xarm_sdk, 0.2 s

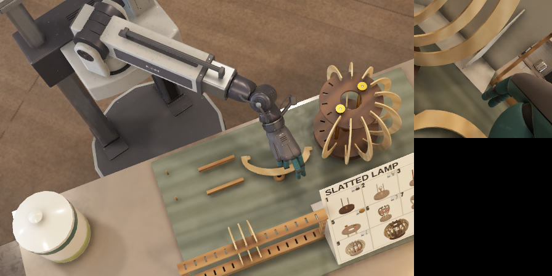R 659 250 977, 20 -10 -97, 97 -10 21, 90, tips 15 -5 122, 24 100 120, 6 100 123, -8 31 78, -18 32 71. Base. Camera 1174 -128 2714, -39 11 -91, 56 82 -14
arm.set_servo_cartesian([658.9, 250.1, 977.3, 167.7, 4.1, 83.1])
arm.set_gripper_position(823)
arm.move_thumb(15.3, -5.3, 122.0)
arm.move_index(23.8, 100.0, 120.2)
arm.move_middle(6.5, 99.6, 123.0)
arm.move_ring(-8.3, 31.5, 78.2)
arm.move_little(-18.3, 32.1, 70.6)
base.move(0.0, 0.0, 0.0)

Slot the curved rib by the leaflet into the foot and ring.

arm.set_servo_cartesian([659.0, 250.1, 977.3, 167.8, 4.0, 82.9])
arm.set_gripper_position(656)
arm.move_thumb(14.9, 5.8, 122.0)
arm.move_index(23.8, 92.5, 122.2)
arm.move_middle(6.5, 88.6, 123.0)
arm.move_ring(-8.3, 31.3, 77.8)
arm.move_little(-17.9, 32.6, 70.3)
